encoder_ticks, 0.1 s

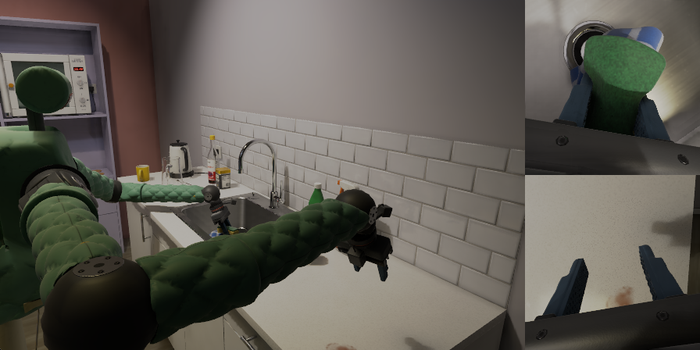R joints 36 95 -37 109 -87 58 1, 678 -659 1096, 48 13 -87, 26 -97 0, 55. L joints 43 52 -55 106 -116 69 -2, 774 262 826, 28 -30 -91, -72 -69 0, 38. Torso joints 705. Camera 49 -1160 1533, 52 81 -26, 84 -54 0
2460,3130,1632,3286,1062,2709,2056,55,2539,2642,1428,3256,728,2829,2027,38,705

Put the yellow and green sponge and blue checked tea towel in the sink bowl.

2460,3131,1632,3286,1062,2709,2056,55,2527,2626,1419,3230,710,2808,2018,33,705
